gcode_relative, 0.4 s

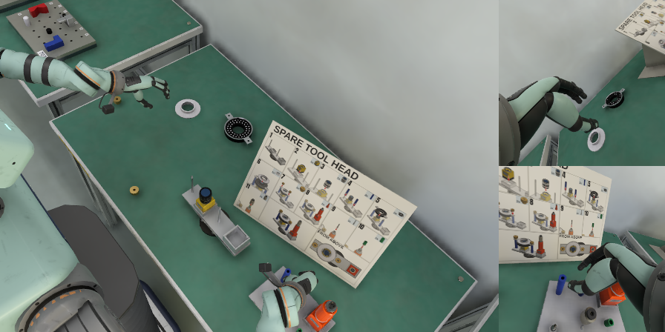R 456 -326 119, 19 41 -89, 91 -41 0, 15, tips 13 20 104, 13 58 105, 5 37 62. L 478 277 212, 39 -21 -89, -88 19 -43, 43, tips 12 -11 105, 20 -67 105, 5 -67 105. Base. Camera 92 -428 1080, 42 36 -83, 75 -66 10

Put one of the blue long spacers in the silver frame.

T1 G91 G1 X4.9 Y12.3 Z-26.0 A0.0 B0.0 C0.0 S15.3
